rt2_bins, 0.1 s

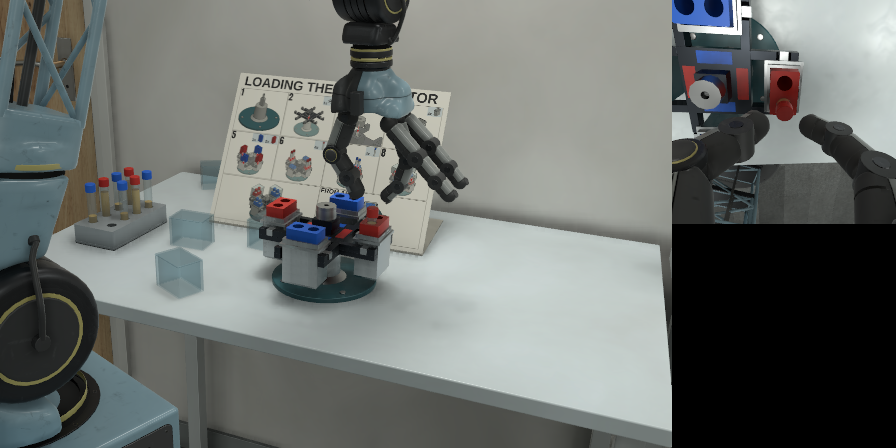R 613 -12 175, 3 -4 -100, 32 -95 5, 26, tips 0 -25 176, 30 125 157, 0 24 179, -30 125 157. Base. Camera -213 -663 514, 70 61 -36, 67 -74 3

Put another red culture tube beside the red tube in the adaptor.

0 126 139 133 127 129 132 212 128 128 128 128 128 128 128 128 128 128 128 128 128 128 128
